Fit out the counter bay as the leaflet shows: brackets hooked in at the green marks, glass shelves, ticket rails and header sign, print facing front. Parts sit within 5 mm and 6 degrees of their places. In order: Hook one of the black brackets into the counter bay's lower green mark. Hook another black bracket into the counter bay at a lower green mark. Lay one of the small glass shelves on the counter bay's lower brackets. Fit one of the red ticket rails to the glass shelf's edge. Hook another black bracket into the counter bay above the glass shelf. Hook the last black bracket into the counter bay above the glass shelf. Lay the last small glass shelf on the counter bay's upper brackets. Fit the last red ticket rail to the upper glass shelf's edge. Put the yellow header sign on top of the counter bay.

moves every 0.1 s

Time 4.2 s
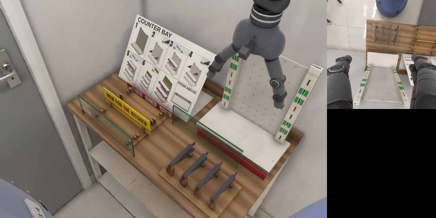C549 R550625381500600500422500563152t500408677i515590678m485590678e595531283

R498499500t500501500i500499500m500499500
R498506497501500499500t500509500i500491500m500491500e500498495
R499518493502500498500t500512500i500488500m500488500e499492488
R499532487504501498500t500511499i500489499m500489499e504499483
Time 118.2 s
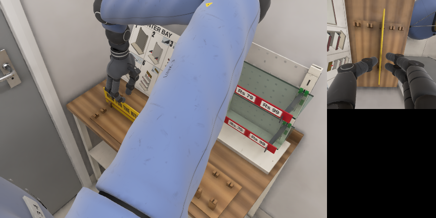C549 R460697440498600497435496424019t500478677i515520678m485520678e531565371

R500501499
hold
hold
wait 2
R500499499
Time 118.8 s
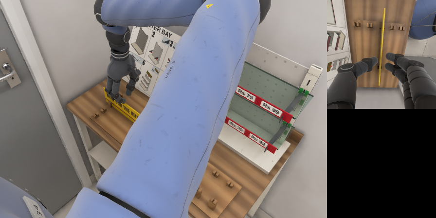C549 R461697440498600497435496424019t500478677i515520678m485520678e531565371

hold
hold
hold
R499509499
R499519499
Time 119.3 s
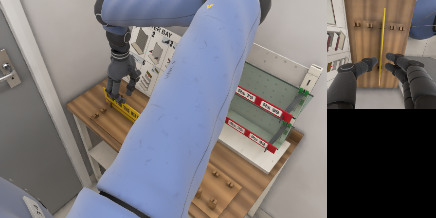C549 R461699440498600497435496424019t500478677i515520678m485520678e531566371

R499525500501500499500
R499523501e497515504
R499518500e498513503
R499512500e499510502
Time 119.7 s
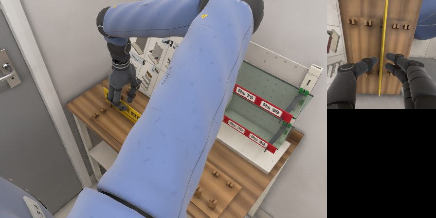C549 R461709440498600498435497424019t500478677i515520678m485520678e530572373

R499506500e500506501
Re499503501
hold
hold
Rt500505500i500495500m500495500
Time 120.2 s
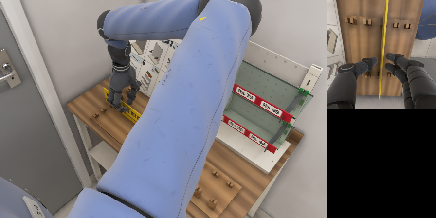C549 R461710440498600498435497424019t500478677i515520678m485520678e530573373

hold
Rt500505500i500495500m500495500
Rt500505500i500495500m500494500
Rt500505500i500495500m500495500
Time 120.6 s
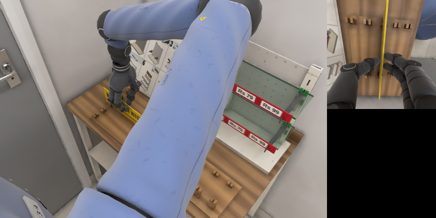C549 R461710440498600498435497424008t500484677i515515678m485514678e530573373

Rt500505500i500495500m500494500
Rt500505500i500494500m500494500
Rt500503499i500497499m500497499
Rt500511495i500492496m500492496
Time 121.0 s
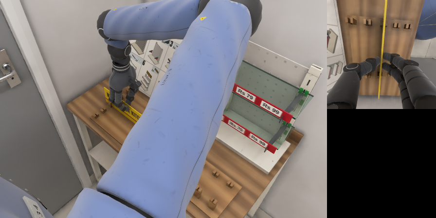C549 R461710440498600498435497424001t500488677i515511679m485511679e530573373

Rt500518490i500486493m500486493
Rt500520489i500484492m500484492
Rt500520490i500484493m500483493
R500492499
R499480499500501500500
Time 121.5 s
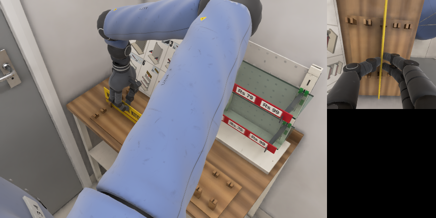C549 R461710440498600498435497424000t500489676i515510678m485510678e530573373

R501468498m500484492
R505461497
R513457493e513471487
R521455488500500500500e521468481
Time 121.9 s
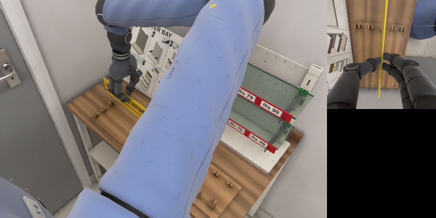C549 R463695439498600498434497425000t500489676i515510678m485510678e534563369

R530456485501500499500e527468476
R535457483501500499500e529469473
R538458484501500499500e528471472
R538458485e526471471
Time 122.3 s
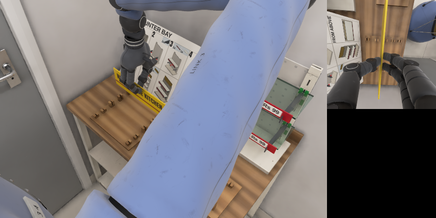C549 R478677433499600501434500425000t500489676i515510678m485510678e546548358

R538459487500500499500
R539460488501500498500
R540462490
R540463491501500498500
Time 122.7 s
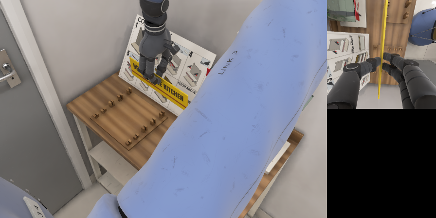C549 R495660428501600503434503425000t500489676i515510678m485510678e557537345

R541464492
R542464491501500498500e515478470
R544465491e514478469
R543466490501500498500
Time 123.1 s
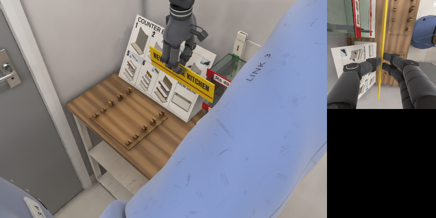C549 R513646425503600505434505425000t500489676i515510678m485510678e565527331

R543467490
R543468491501500498500
R545468493501500498500
R547468495501500498500e508486475
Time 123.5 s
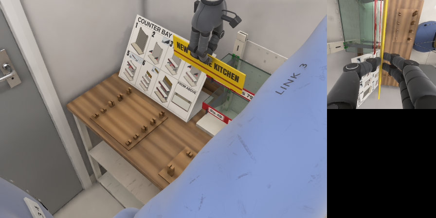C549 R533632422505600507434508425000t500489676i515510678m485510678e571521318

R547469495501500498500e506487477
R548470496501501498500e506489479
R548472497501501498500e505491481
R549473499502500498500
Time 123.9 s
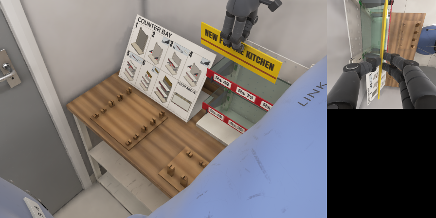C549 R554620421506599508434510425000t500489676i515510678m485510678e574515308

R547476500
R546476501501500498500
R540483505501500497500
R532494510
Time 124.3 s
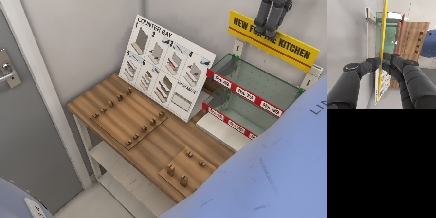C549 R574611422508599510435513425000t500489676i515510678m485510678e575513304

R522503512
R514507512
R507505508
hold
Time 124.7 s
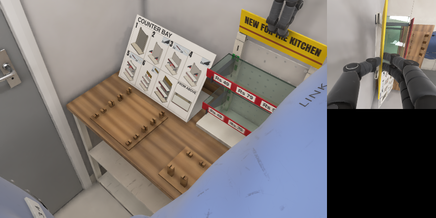C549 R581614427508599510435513425000t500489676i515510678m485510678e574516308

hold
R498498499
hold
hold
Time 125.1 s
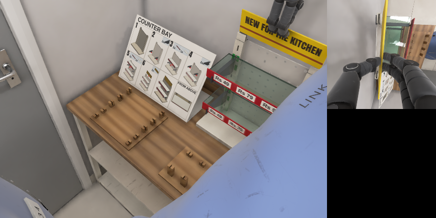C549 R581614427509599511435514425000t500489676i515510678m485510678e575516308

hold
R497499501
hold
hold
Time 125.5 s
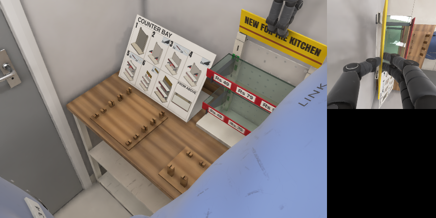C549 R581614427509599511435514425000t500489676i515510678m485510678e574516308

hold
R499499501
R500500502
R500501503501500499500
R500501504
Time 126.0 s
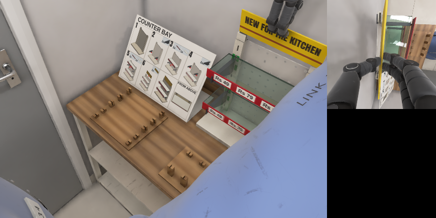C549 R582615428509599511435515426000t500489676i515510678m485510678e574516309

R501501504501499499500
R501501504
R501501503
R500502503
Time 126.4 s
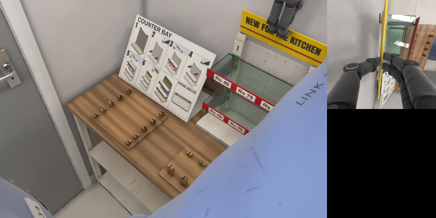C549 R583616430510599512436516425000t500489676i515510678m485510678e574517310

R500503502
R499503501
R498502500
R497501499
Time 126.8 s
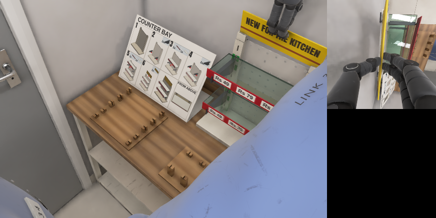C549 R583617430510599512436516425000t500489676i515510678m485509678e575518310

R497500499
R496500499
R496500498
R495499497
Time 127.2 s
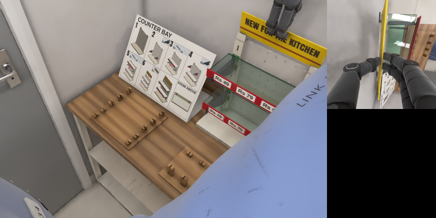C549 R583617430510599512436516425000t500489676i515510678m485509678e575518310

R495500497
hold
R497501500499500500500
R499501502498500501500
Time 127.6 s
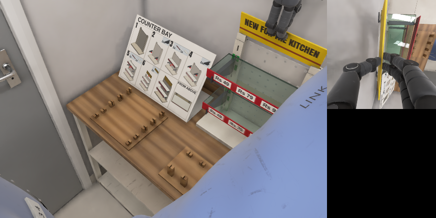C549 R582618429510599512436516425000t500489676i515510678m485509678e575518310

R500501503497500502500
R501501504497500502500
R502502504497500502500
R502502504497500502500
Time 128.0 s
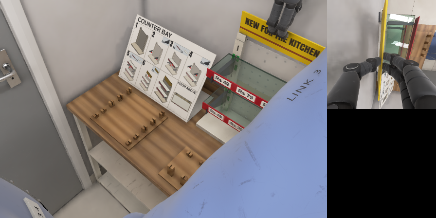C549 R583618431507599508435511425000t500489676i515510678m485509678e573519314

R502503504497500502500
R502503504498500502500
R501503503498500502500
R501503502498500502500
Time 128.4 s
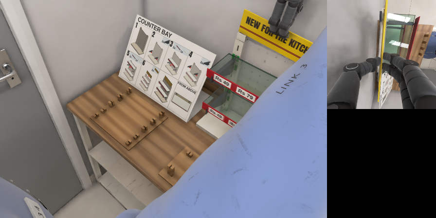C549 R585619432504600505435506424000t500489676i515510678m485509677e571521318

R500502502i500483492m500484493
hold
R499501500
R499502500
R499502501
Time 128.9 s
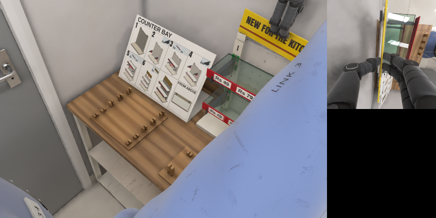C549 R585619433502600504435505424000t500489676i515510678m485509677e571521319

hold
hold
hold
R498498500
R499498499e496499504
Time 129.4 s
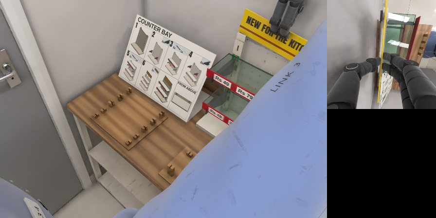C549 R585619433502600504435505424000t500489676i515510678m485509677e571522320

R500499498e494495503
R501498496e495494502
R501498496499500499500m500485494e496497503
R501500497e496500506
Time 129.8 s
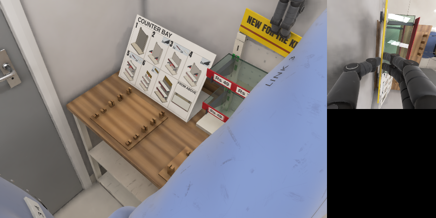C549 R586619432502600504435504424000t500489676i515510678m485509677e569518319

R500502499499500498500
R499503500498500497500
R498505500497501497500
R497507500497501497500
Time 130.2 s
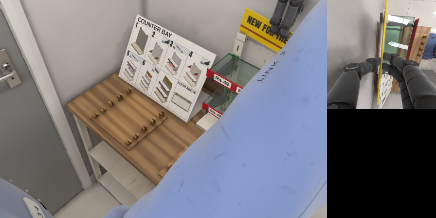C549 R585619432505600502435504424000t500489676i515510678m485509677e567518321

R497508501497500496500
R499499500500500500500
R500498500501500502500
Ri500484492m500484493
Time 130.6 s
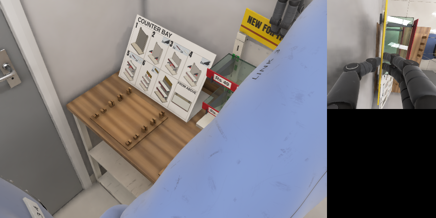C549 R586619432505600502435504424000t500489676i515510678m485510678e566518321

hold
hold
hold
R498498499
